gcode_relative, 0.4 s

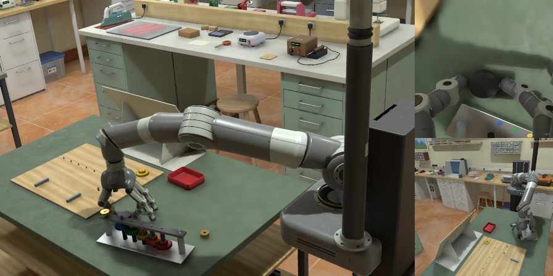R 730 241 29, 0 0 -100, -77 -64 1, 49, tips 0 -37 176, 30 98 175, 0 35 178, -30 98 175. Base. Camera -591 1182 1042, 63 -65 -43, -74 -66 -8

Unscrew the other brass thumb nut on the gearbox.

G91 G1 X-0.1 Y1.8 Z36.3 A0.0 B0.0 C-0.5 S58.5
M100 (index) 0.0 13.4 -10.4
M100 (ring) 0.0 14.7 -10.4
